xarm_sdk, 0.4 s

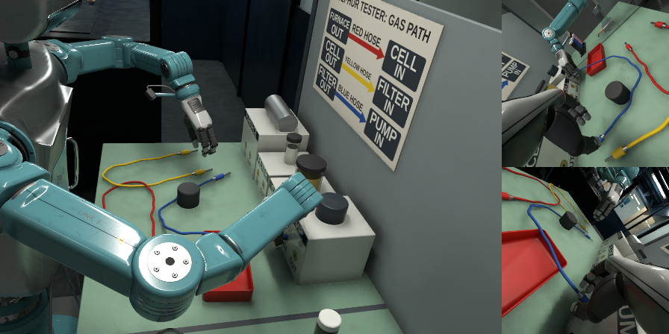R 603 -131 55, 17 5 -98, -1 100 5, 30, tips 15 24 124, 21 69 125, 4 69 125. L 475 183 107, 16 8 -98, -46 89 0, 33, tips 15 -23 124, 21 -71 126, 4 -71 125. Base. Camera 325 -806 656, 25 82 -51, 97 -22 11
right.set_servo_cartesian([602.9, -131.4, 54.8, 177.1, 9.7, -179.7])
right.set_gripper_position(266)
right.move_thumb(15.3, 24.2, 124.1)
right.move_index(20.9, 69.4, 125.4)
right.move_middle(3.8, 69.1, 125.2)
left.set_servo_cartesian([475.1, 182.7, 107.5, 179.9, 10.1, -152.7])
left.set_gripper_position(296)
left.move_thumb(15.5, -22.7, 124.2)
left.move_index(21.0, -70.9, 125.5)
left.move_middle(4.2, -71.2, 125.3)
base.move(0.0, 0.0, 0.0)

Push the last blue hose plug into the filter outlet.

right.set_servo_cartesian([600.9, -131.6, 81.3, 177.1, 9.8, -179.7])
right.set_gripper_position(267)
right.move_thumb(15.4, 24.0, 124.1)
right.move_index(20.9, 69.2, 125.4)
right.move_middle(3.7, 69.3, 125.3)
left.set_servo_cartesian([501.6, 182.5, 84.5, 182.5, 9.3, -148.7])
left.set_gripper_position(185)
left.move_thumb(16.0, -32.7, 121.9)
left.move_index(21.0, -62.4, 123.6)
left.move_middle(4.2, -67.0, 124.6)
base.move(0.2, 0.0, 0.0)
